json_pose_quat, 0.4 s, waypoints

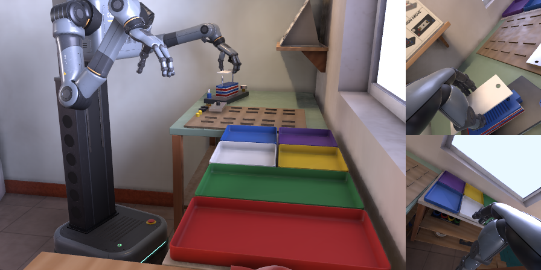R 453 -247 1042, 0 0 -100, 100 0 0, 96, tips 17 -13 122, 29 106 123, 6 107 125, -18 107 121. L 344 553 953, 0 1 -100, -100 0 0, 51, tips 17 -12 124, 27 -80 125, 6 -80 125, -13 -42 57. Base. Camera 1195 -1297 1198, -46 85 -28, 88 47 0
{"right": {"position": [0.453, -0.247, 1.042], "rotation": [0.000, -0.707, -0.707, 0.000], "gripper": 0.096, "thumb": [0.017, -0.013, 0.122], "index": [0.029, 0.106, 0.123], "middle": [0.006, 0.107, 0.125], "ring": [-0.018, 0.107, 0.121]}, "left": {"position": [0.344, 0.553, 0.953], "rotation": [0.007, -0.706, 0.708, 0.003], "gripper": 0.051, "thumb": [0.017, -0.012, 0.124], "index": [0.027, -0.080, 0.125], "middle": [0.006, -0.080, 0.125], "ring": [-0.013, -0.042, 0.057]}, "base": [0.000, 0.000, 0.000]}

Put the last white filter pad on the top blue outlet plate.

{"left": {"position": [0.341, 0.555, 0.947], "rotation": [0.005, -0.707, 0.708, 0.005], "gripper": 0.036, "thumb": [0.018, -0.026, 0.123], "index": [0.026, -0.073, 0.124], "middle": [0.006, -0.073, 0.124], "ring": [-0.013, -0.041, 0.057]}}
